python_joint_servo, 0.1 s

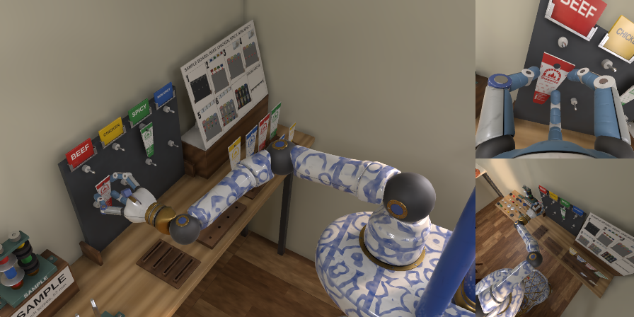R joints 13 99 82 89 -10 -79 14, 750 254 267, 100 -3 -1, -4 -99 -11, 45, tips 0 -35 146, 24 17 145, -23 15 145. Torso joints 594. Base. Camera 38 791 1088, 39 -65 -65, -86 -51 0
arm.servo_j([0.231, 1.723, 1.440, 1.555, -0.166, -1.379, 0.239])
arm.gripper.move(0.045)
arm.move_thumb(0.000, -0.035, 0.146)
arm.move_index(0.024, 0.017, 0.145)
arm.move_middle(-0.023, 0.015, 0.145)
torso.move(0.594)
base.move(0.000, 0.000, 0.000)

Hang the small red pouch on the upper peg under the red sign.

arm.servo_j([0.233, 1.719, 1.439, 1.541, -0.165, -1.357, 0.242])
arm.gripper.move(0.031)
arm.move_thumb(0.000, -0.027, 0.144)
arm.move_index(0.022, 0.012, 0.144)
arm.move_middle(-0.021, 0.012, 0.144)
